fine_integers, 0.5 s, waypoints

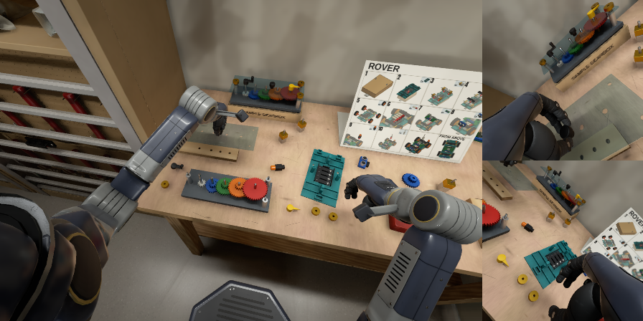R 399 -219 144, 0 0 -100, 97 26 0, 36, tips 15 21 124, 24 72 126, 6 72 125, -10 40 66, -21 39 59. L 597 196 118, 1 5 -100, -100 -2 -1, 12, tips 15 -34 124, 24 -62 125, 6 -60 124, -10 -43 56, -22 -42 51. Base. Head 12 55. Camera 104 15 684, 56 12 -82, 21 -98 0
39891,-21891,14378,19123,24918,-79,3602,1492,2108,12433,2377,7202,12553,576,7220,12544,-970,4008,6609,-2083,3871,5932,59747,19576,11821,-22107,21657,445,1213,1460,-3381,12366,2408,-6199,12487,604,-5987,12445,-1047,-4308,5597,-2193,-4212,5075,0,0,0,2094,9608

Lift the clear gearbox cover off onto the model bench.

39867,-21909,14396,19123,24916,-83,3599,1479,2052,12439,2375,7181,12505,573,7218,12543,-973,4006,6616,-2071,3866,5931,66446,22245,8074,-22086,21633,379,0,1755,-5491,11561,2144,-4816,11986,578,-5078,12029,-1069,-4336,5590,-2152,-4214,5069,6,3,0,2079,9593
